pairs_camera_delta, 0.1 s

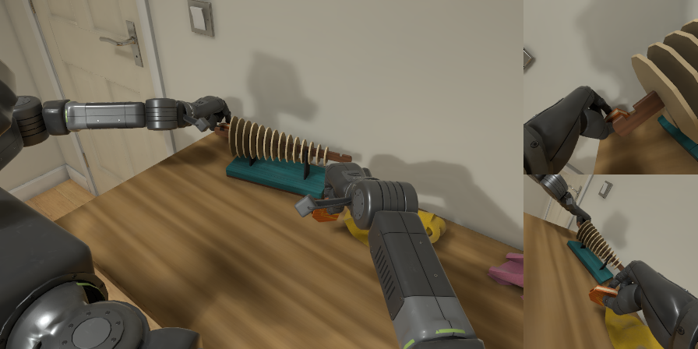R 130 55 771, -6 52 85, -9 -85 51, 0, tips 15 36 124, 16 58 126, 6 44 70, -10 41 62, -21 40 56. L -98 -128 1112, 35 47 81, -49 83 -27, 1, tips 16 -35 125, 16 -59 126, 6 -44 69, -10 -41 62, -22 -40 56. Base. Camera 604, -4 -81 -59

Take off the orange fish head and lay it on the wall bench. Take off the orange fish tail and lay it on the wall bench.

R: position x=-1 y=+29 z=+7 rotation rx=+4.5 ry=-6.5 rz=-4.2 thumb thumb_x=+1 thumb_y=+5 thumb_z=-1 index index_x=+1 index_y=-5 index_z=-2 middle middle_x=+0 middle_y=+0 middle_z=+1 ring ring_x=+0 ring_y=+0 ring_z=+0 little little_x=+0 little_y=+0 little_z=+0 | L: position x=-13 y=+16 z=-7 rotation rx=-0.1 ry=-0.1 rz=-0.4 grip=+1 thumb thumb_x=-1 thumb_y=+1 thumb_z=+0 index index_x=+0 index_y=-1 index_z=+0 middle middle_x=+0 middle_y=+0 middle_z=+1 ring ring_x=+0 ring_y=+0 ring_z=+0 little little_x=+0 little_y=+0 little_z=+0 | base forward=+0 left=+0 turn_left=+0.0
